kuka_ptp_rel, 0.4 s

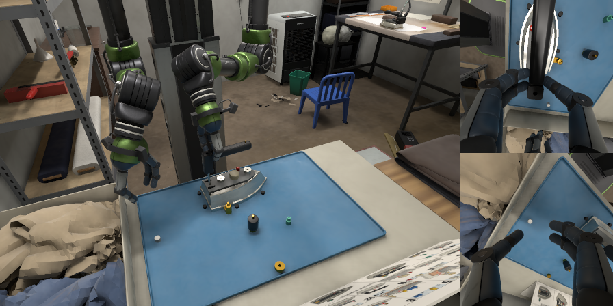R joints -2 -11 118 -30 -81 -133, 432 -262 959, -1 0 -100, -67 74 1, 41, tips 0 -30 145, 12 29 147, -12 29 146. L joints -52 0 110 -34 -87 -129, 378 -60 972, 0 4 -100, 100 8 0, 18, tips 0 18 145, 12 -17 146, -12 -18 145. Torso joints 749. Base. Camera 975 -220 1419, -76 26 -59, 36 93 -4

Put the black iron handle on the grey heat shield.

R: GRIP(41.4)
L: PTP_REL {A1 -0.19, A2 -0.31, A3 -0.40, A4 -0.34, A5 0.90, A6 0.71}
L: GRIP(3.6)
